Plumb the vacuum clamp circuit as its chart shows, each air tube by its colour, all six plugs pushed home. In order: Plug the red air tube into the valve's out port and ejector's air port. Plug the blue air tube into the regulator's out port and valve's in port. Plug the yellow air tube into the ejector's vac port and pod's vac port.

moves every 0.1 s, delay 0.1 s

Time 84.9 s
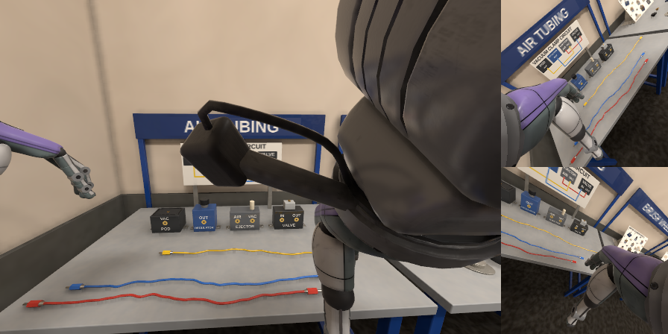C511 R524543286500600500533500594096t515488623i521606624m504606625r487607622e589514263 L422528309500600500467500406096t515512623i521394624m504394625r487393622e382542263 E520511

hold
R500498500 L500498500
R500492500e500492499 L500492499e500493499
R500484499e499485497 L500485499e499486499
R500478499501500500500e499480496 L500478499501500500500e500480499
R500474499e498479496 L499474499e500476500
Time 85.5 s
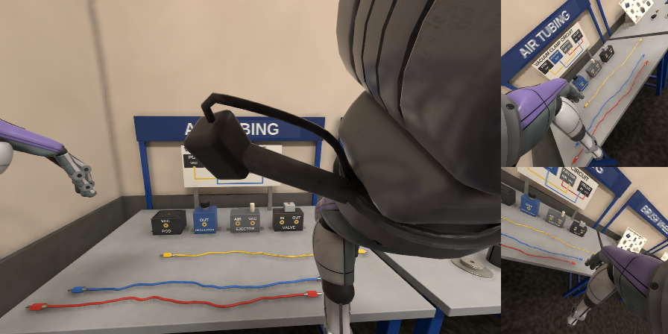C511 R524542287500600500533500594096t515488623i521606624m504606625r487607622e589514263 L423527309500600500467500406096t515512623i521394624m504394625r487393622e383543264 E520511

R500475500e498479497 L500475499e500476499
R499478500e498479497 L500477500e499477497
R499478499e499478496 L500477500e499477496
R500476499501500500500e499477494 L500477500501500500500e498476496
R500477500e500477493 L500477499e498477495
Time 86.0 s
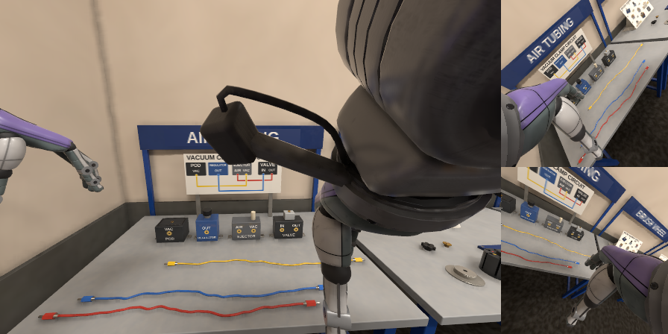C511 R525541290500600501533499594096t515488623i521606624m504606625r487607622e589515265 L424526312500600501467501406096t515512623i521394624m504394625r487393622e384542266 E520511

R500479500e500478493 L500479499e498478494
R500480500e500479493 L500480500e498477494
R500481500e500480492 L500481500e498477493
R501483501e500482491 L500483501e497478492
R501488501499500500500e501484490 L500488502499500500500e497481492
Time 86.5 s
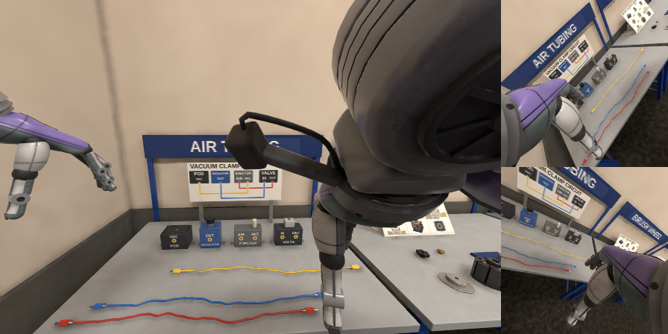C511 R527543296500600502533498594096t515488623i521606624m504606625r487607622e591517266 L426528318500600502467502406096t515512623i521394624m504394625r487393622e385542269 E520511

R501496502e501492494 L501496503e498489495
R501502502499500500500 L501502502499500500500
R500502501 L500501501
hold
hold
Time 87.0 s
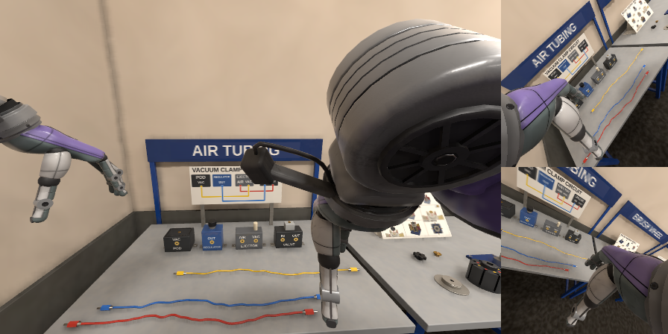C511 R528547299500600500533500594096t515488623i521606624m504606625r487607622e593518267 L427532322500600500467500406096t515512623i521394624m504394625r487393622e385542269 E520511

hold
B503501503
R500499500 B512503509
B524505518
B535508527
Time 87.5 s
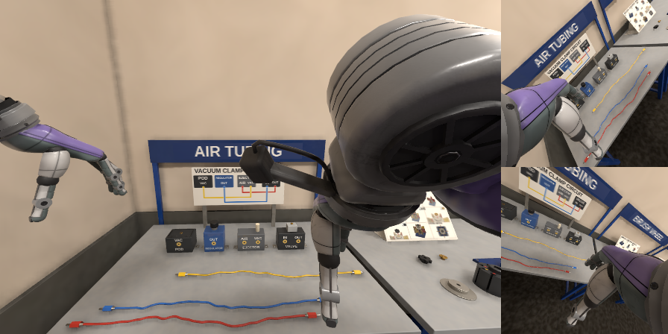C511 R528546300500600501533499594096t515488623i521606624m504606625r487607622e593518266 L427531322500600501467501406096t515512623i521394624m504394625r487393622e385542270 E520511

B544511535
B551513540
B557514545
B560515548
B563516550
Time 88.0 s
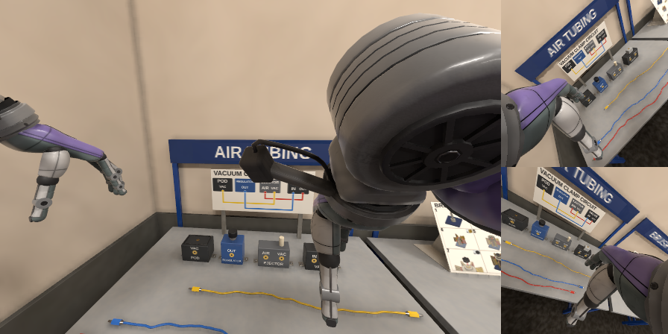C511 R528547299500600500533500594096t515488623i521606624m504606625r487607622e592518267 L427531322500600500467500406096t515512623i521394624m504394625r487393622e385542270 E520511

B561516549
B558515546
B553514542
B545511536
B535508528
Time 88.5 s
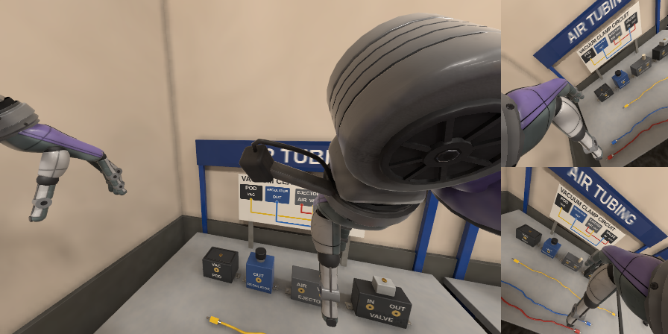C512 R528547299500600500533500594096t515488623i521606624m504606625r487607622e593518262 L427531322500600500467500406096t515512623i521394624m504394625r487393622e385542268 E520511

B525506520
B513503510
hold
L500499497
hold
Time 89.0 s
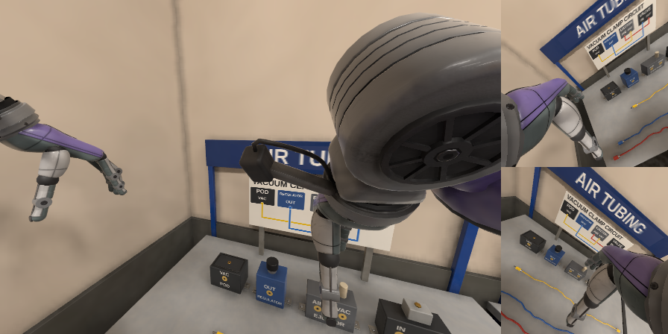C512 R528547299500600500533500594096t515488623i521606624m504606625r487607622e593518267 L427531322500600500467500406096t515512623i521394624m504394625r487393622e385542269 E520511

hold
hold
hold
hold
hold
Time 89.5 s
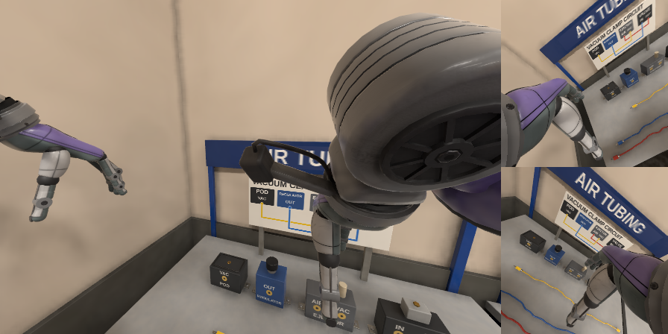C511 R528547299500600500533500594096t515488623i521606624m504606625r487607622e593518267 L427531322500600500467500406096t515512623i521394624m504394625r487393622e385542270 E520511

E496507
E484530
E467562
E452591
E444605
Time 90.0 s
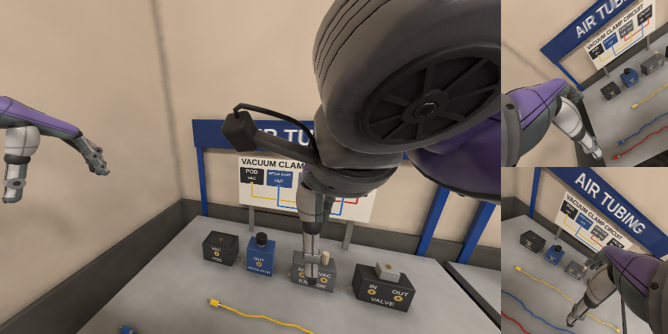C520 R522543301500600500525500597096t515488623i521606624m504606625r487607622e589514274 L420528315500600500475500403096t515512623i521394624m504394625r487393622e382538260 E515520

E447599
E461573
hold
hold
hold
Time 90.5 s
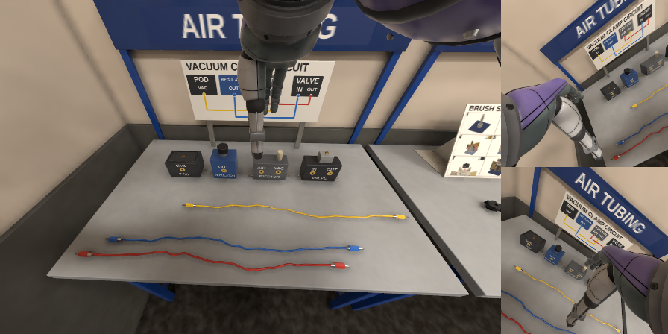C545 R506533306500600500503500600096t515488623i521606624m504606625r487607622e576505293 L402518297500600500496500400096t515512623i521394624m504394625r487393622e377529235 E502545

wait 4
Lm500501500
Li498500500m500515500r500508501
Li496500500m500547485r500538496
Li495500500m501554465r502562471
Lm502539454r503551451
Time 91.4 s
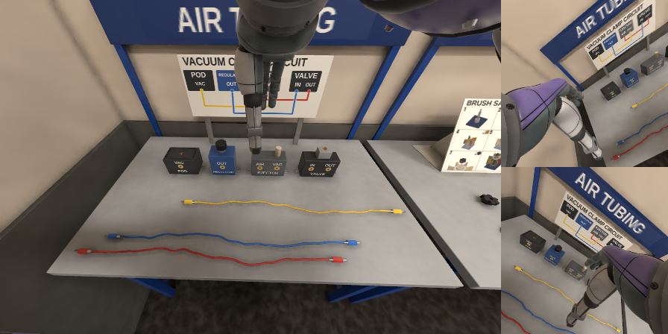C545 R505533306500600500503500600096t515488623i521606624m504606625r487607622e576504294 L402518297500600500497500400085t515512623i518395624m504430617r487422620e377528234 E502545

Li498500500m502515466r503524456
Lr501504475
Lr500500491
Lr500499496
Rm500499500 Lr500500498
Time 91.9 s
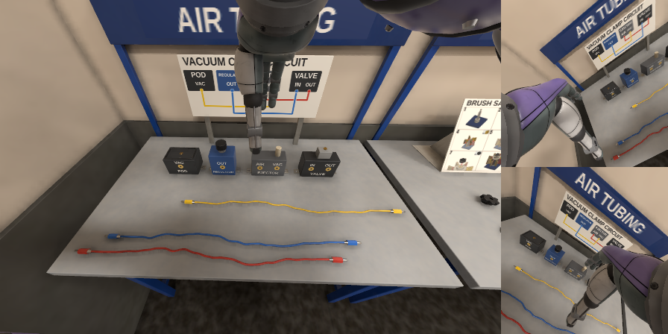C545 R505533306500600500503500600096t515488623i521606624m504606625r487607622e576504294 L402518297500600500497500400072t515512623i515395624m506456575r490460568e377528234 E502545

Ri498500500m500485500r500492501
Ri496500500m500453485r500462496
Ri495500500m501446465r502438471
Rm502461454r503449450
Ri498500500m502485466r503476456
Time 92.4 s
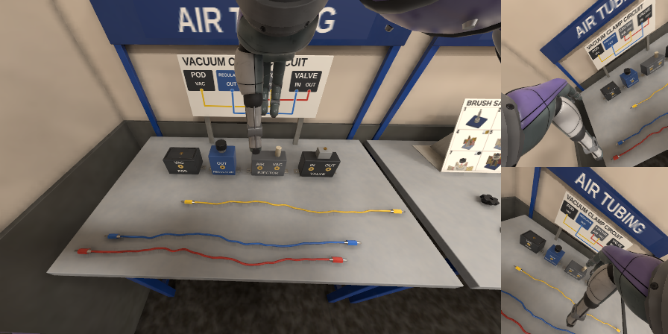C545 R505533306500600500503500600076t515488623i517605624m505552599r488551603e576504294 L402518297500600500497500400072t515512623i515394624m506456574r490460566e377528234 E502545

Rr501496475
hold
Rr500501496
R500501500
R498502499499500502500
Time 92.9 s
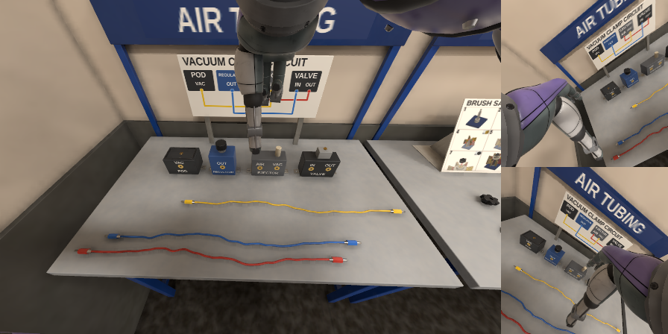C545 R505533306500600500503500600072t515488623i515606624m506544574r490540566e576505294 L402518297500600500497500400072t515512623i515394624m506456574r490460566e377528234 E502545

R496505498496500504500
R494508496494500506500e504506501
R491511494492500510500e508508500
R488513491489501513500e509510500
R486513488486502515500e509513501
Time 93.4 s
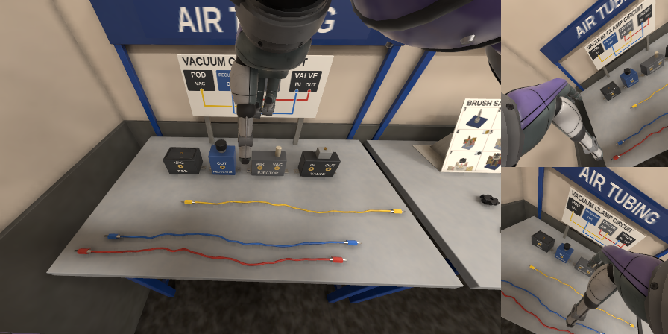C545 R500538302485598487502513599072t515488623i515606624m506544574r490540566e579509294 L402518297500600500497500400072t515512623i515394624m506456574r490460566e377528234 E502545

R483513486483503518500e511517501
R481512483480504520500e513520500
R480509480477505522500e514521499
R480505479474507524500e516523497
R479500479469510526500e518526496
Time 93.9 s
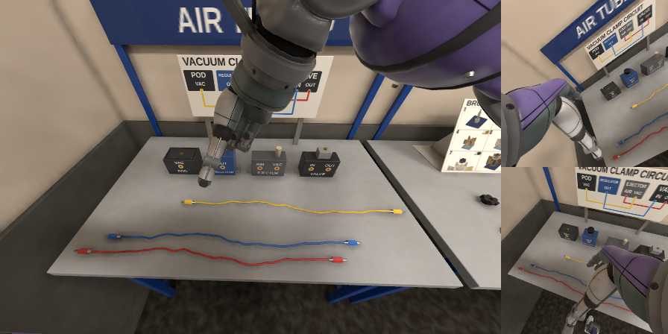C545 R488543291448573455498552586072t515488623i515606624m506544574r490540566e585519294 L402518297500600500497500400072t515512623i515394624m506456574r490460566e377529234 E502545

R480492481466512527500e518527494
R482487485462514527500e519529493
R485480490459516527500e519529490
R490475499456518527500e519529488
R496472509452520527500e520530485
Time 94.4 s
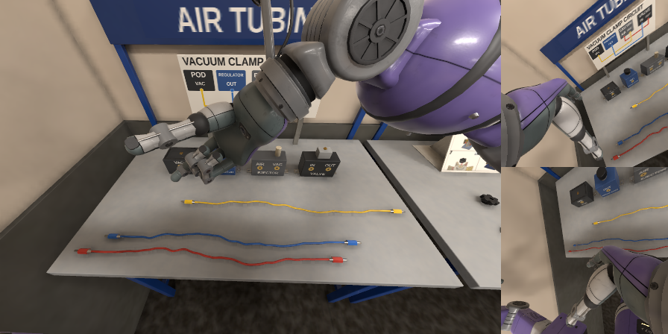C545 R478531284414496450477592532072t515488623i515606624m506544574r490540566e595534290 L402518297500600500497500400072t515512623i515394624m506456574r490460566e377529234 E502545

R503474521451521526500e519529483
R509475533448522527500e520528480
R518482543447523526500
R526492552446523526500
R534504556446524526500
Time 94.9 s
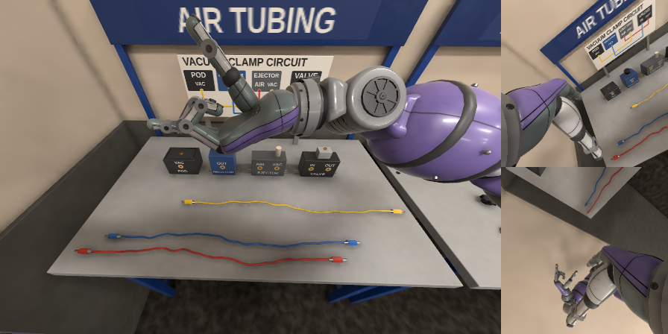C545 R483518303421440515439573471072t515488623i515606624m506544574r490540566e604545282 L402518297500600500497500400072t515512623i515394624m506456574r490460566e377529234 E502545

R542517559447525526500
R549531557448526525500
R554544551451527524500
R559556543453528524500e514512474
R561564532456529523500e513508475
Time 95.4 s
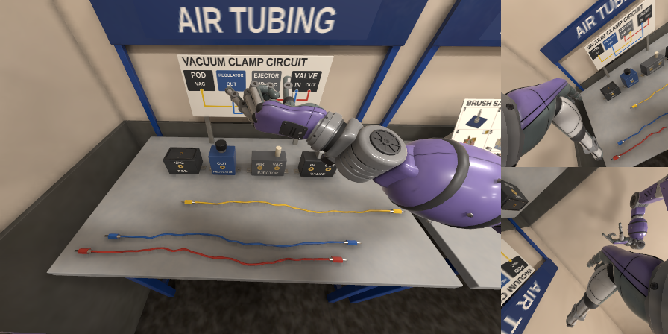C545 R515538338481479596402492479072t515488623i515606624m506544574r490540566e614557265 L402518297500600500497500400072t515512623i515394624m506456574r490460566e377529234 E502545

R562567520459530520500
R562569508462531518500
R562571496465532516500
R557564486470530513500e509499480
R552559479473529511500e508497483
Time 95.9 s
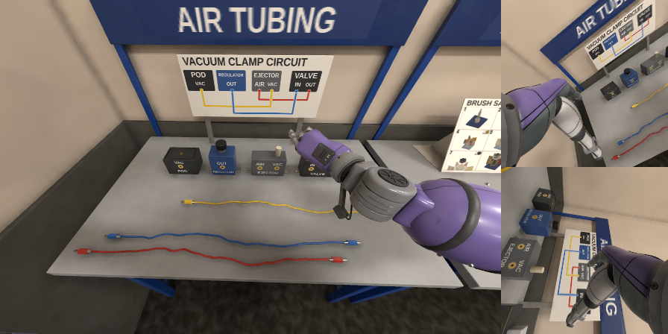C545 R547575342528542586415469543072t515488623i515606624m506544574r490540566e619559254 L402518296500600500497500400072t515512623i515394624m506456574r490460566e377528234 E502545

R549554473476528508500e506498485
R543545469479526505500
R539538467482524504500
R533530469485521502500
R528524472487518501500
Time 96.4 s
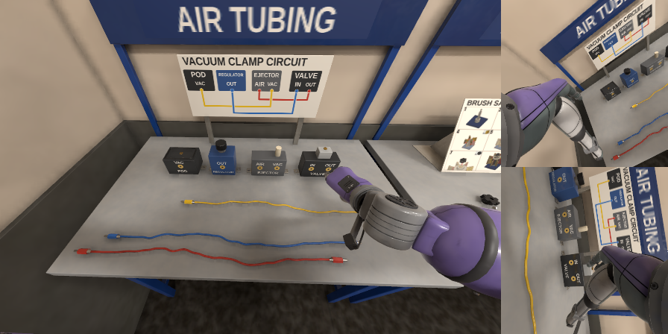C545 R573601324552574542451486586072t515488623i515606624m506544574r490540566e623557245 L402518296500600500497500400072t515512623i515394624m506456574r490460566e377528234 E502545

R522519476490515500500
R516513481493511500500
R510508486495507500500
R505503493497504499500
R502501498
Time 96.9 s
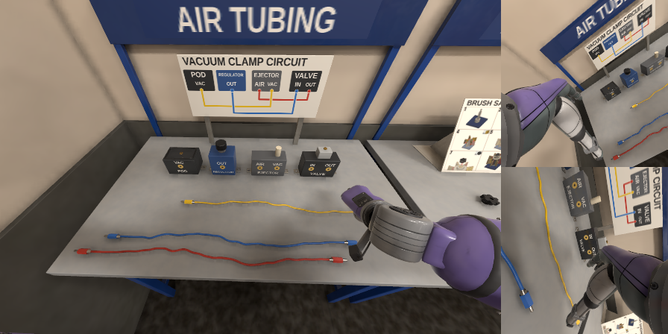C545 R583610312559579518471499596072t515488623i515606624m506544574r490540566e625555241 L402518296500600500497500400072t515512623i515394624m506456574r490460566e377528234 E502545

hold
R500500500
hold
Rt500503501i500497501 L500502500t500497501i500503501
R499501499t500506502i500494502m500500499r500500499 L499507500500500501500t500494502i500506502
R498502498500501500500t500518504i500483504m500500497r500500497 L497514500500500503500t500482504i500518504m500500497r500500498
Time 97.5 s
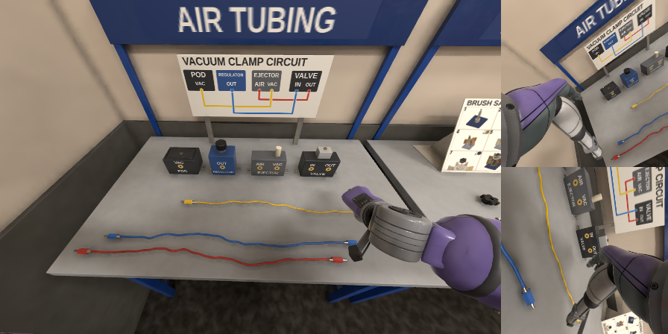C545 R583610312559579517472500596070t515489624i515604624m506544574r490540566e624556241 L402518296500600500497500400070t515511624i515396624m506456574r490460566e377529234 E502545

R497503496500502500500t500503501i500497501m500499500r500499500 L494526499500500506500t500497501i500503501m500501500r500499500
R495504494500503499500t500503499i500497499r500500501 L492537498500500508500t500496499i500502499r500500501
R494505492500503498500t500504498i500495497m500500502 L491544498500500510500t500496498i500504496m500500501r500500501
R493505490501504498500t500507498i500492495 L491550499500500511500t500494497i500508495e506544487
R491505487501505498500t500507494i500491489 L490553499500500512500t500493494i500509489e508539476
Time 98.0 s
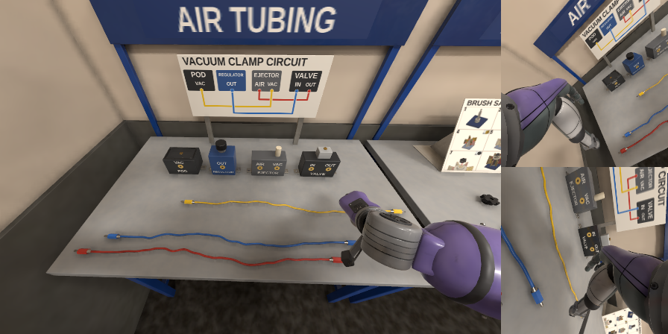C545 R580612308562577514477500597048t515503624i515588624m506544575r490540566e622561243 L397540296484599501497500400048t515497624i515411623m506456574r490460566e379550232 E502545

R490505485500506498500t500509488i501489484 L489551498500500512500t500490488i501511484e509534469
R489506484500507497500t501510484i501490487 L489553497501500512500t501489485i501511488e514536468
R489507483500507497500t501510488i501490494 L490553497501500512500t501490488i501510494
R489507484500506497500t501512494i501493499 L490553498500500511500t501489494i501508499
R490507485500506497500t500507497i501496498m500500498r500500499 L490552498500500511500t500493497i501506498m500500499r500500499
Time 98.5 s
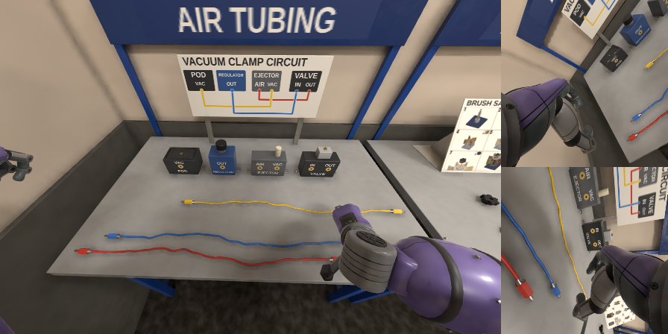C545 R575615300566575508488500599026t517517608i517573608m506544575r490540566e617569245 L391566295464593501497500400026t517482608i517427608m506456574r490460566e385566219 E502545

R491509486500506498500t501514495i502488494m500500497r500500497 L490554498500500512500t501486495i502512494m500500497r500500497
R491511487500505498500t500500499i500499500m499500500r500500501 L489554498501500512500t500499500i499500500m500500501r500500501
R492512488500504498500t500498501m500500502 L490552498501500511500i499497502r500500501
R493513490500503498500t500496502i499505503m500500502r500500502e488518492 L491549498501500510500t500504502
R494514492500503498500e488519488 L491549499501500509500i500498501
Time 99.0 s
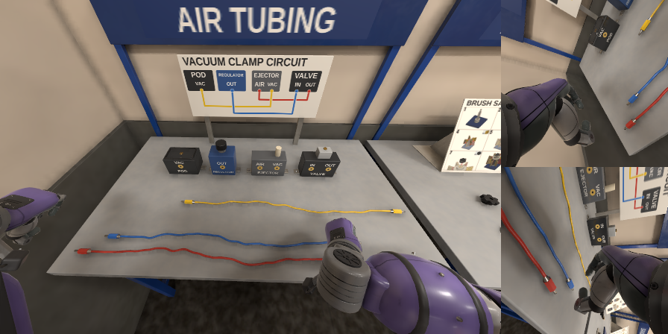C545 R570620292569572502497500600017t517524606i517569607m506544574r490540566e610579246 L384595294445584501498500400017t517475606i517432607m506456574r490460566e398579202 E502545

R495514493500503499500e490515489 L491547500500500508500
R496512494e493511492 L491546500500500507500
R497509495500501499500e494509493 L492543499501501507500
R498507496 L493539499501501506500
R498506497500501500500 L493533500501500505500
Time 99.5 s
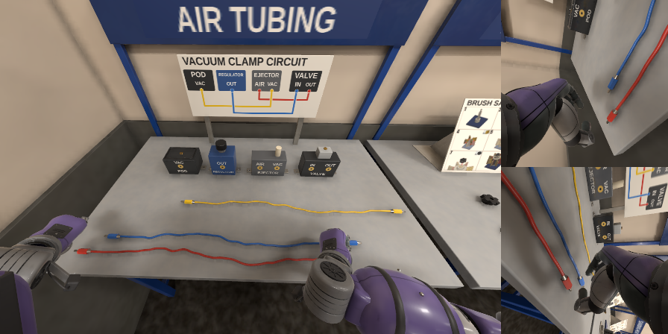C545 R568627288571571499501500600017t517524606i517569608m506544574r490540566e605588240 L378621293432574502497500400017t517475606i517430608m506456575r490460566e411587194 E502545

R498505498 L495525500500500504500
R499503499 L497515500500500503500
L499506500
hold
hold
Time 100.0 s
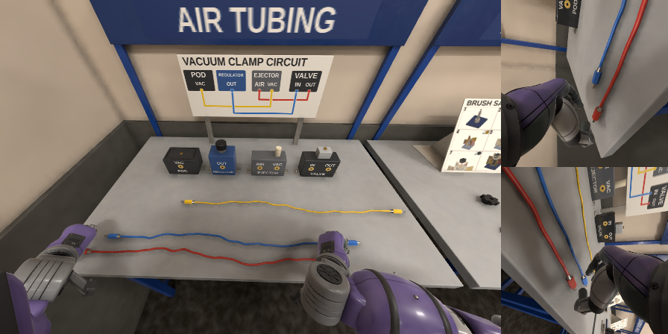C545 R568629288570571499502500600017t517524606i517569608m506544574r490540566e604588240 L377629293429570502497500400017t517475606i517430608m506456575r490460566e415590194 E502545

R500501500 L500501500
R501505499 L499505500
R502510498500500499500e498504490 L498511500
R502514498e496507486 L499514500
R500514499 L499515500500501499500
R500512500 L499513500
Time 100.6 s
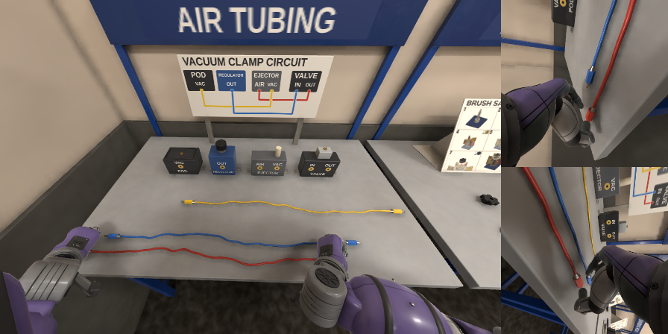C545 R568634287571570498502500600017t517524606i517569608m506544574r490540566e603590236 L376634293430571502497500400017t517475606i517430608m506456575r490460566e416591194 E502545

R500508501 L500508500500500500500
R500505500 L501505500
hold
R500500500 L500501500
hold
Lt501501500
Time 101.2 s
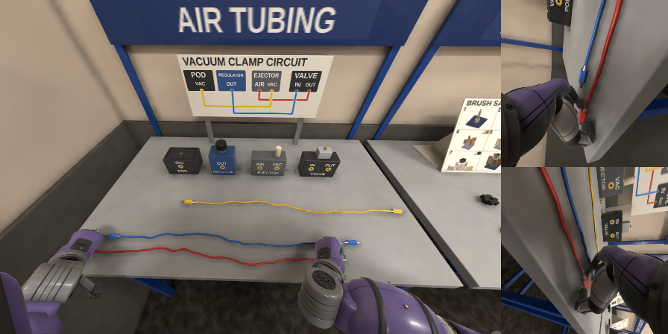C545 R568636287571570499502500600017t517524606i517570608m506544574r490540566e602591235 L376636293430571502497500400017t517476606i517431608m506456575r490460566e417592194 E502545

hold
R500501501t500502500i500497500 Lt501497500i500503500
Rt501505500i501495500 Lt501495500i501505500
R500501500
Ri501495500 Li501505500
R500501499500500500500i500495500 Li500505500
Rt500502500i500495500 Lt500498500i500505500
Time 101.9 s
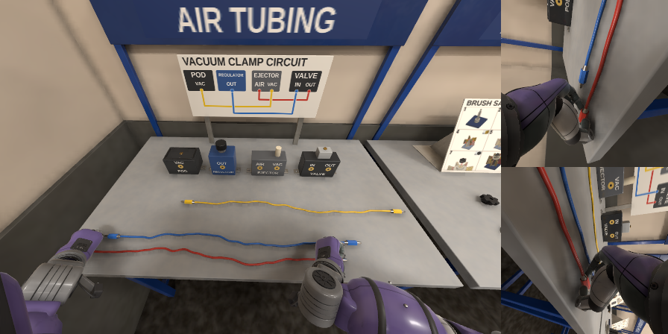C545 R568636288571571499502500600010t517529606i518564608m506544574r490540566e602591236 L376636293430571502497500400010t517471606i518436607m506456575r490460566e417592194 E502545

Rt500502500i500495500 Lt500497500i500505500
Rt500503500i500495500 Lt500497500i500505500
Rt500503500i500495500 Lt500497500i500505500
Rt500499500i500499500 Lt501497498i501504498m500500499
Rt502508496i502492495m500500498r500500498 Lt502487493i503512492m500500497r500500498
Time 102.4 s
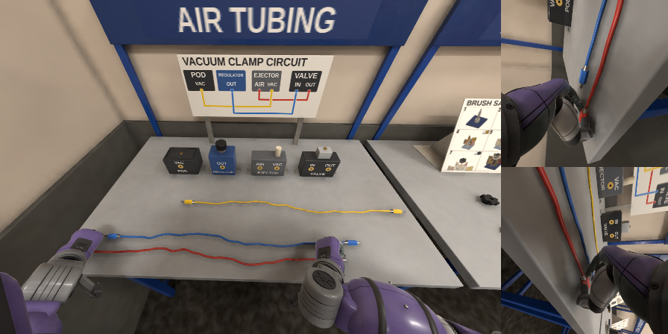C545 R568636288571571499502499600005t517531606i518559608m506544574r490540566e602591235 L376636293430571502497500400005t517468606i518441608m506456574r490460566e417592194 E502545

Rt503518490i504484489m500500497r500500497 Lt503479487i504519486r500500497
Rt503523486i504479485m500500497r500500497 Lt503478487i504521486m500500497r500500497
Rt503522487i505480486m500500497r500500497 Lt503477487i503521486m500500497r500500497
Rt503522487i505479486m500500497r500500497 Lm500500497r500500497
Rm500500497r500500497 Lm500500497r500500497
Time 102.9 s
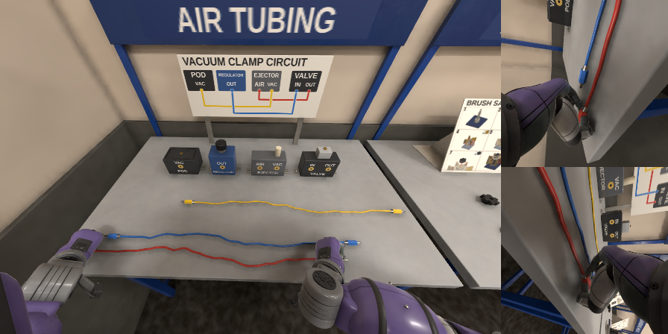C545 R568636287571571499502500600002t518535605i518558607m506544570r490540562e603591235 L376636293430571502497500400002t518465605i518442607m507456569r490460561e417592194 E502545

Rm500500497r500500497 Lm500500497r500500497
R500500501 L499499501
R500498502i505478485m500500497r500501497 L500496502500501500500i505522485m500500497r500499498
R500494504500499500500 L501490507500503501500t502480487i505520486m500500497r500499498
R500490507500497499500t501518489i504481488m500500497r500501498 L503485513500506501500t501484490i504517489m500500497r500499498
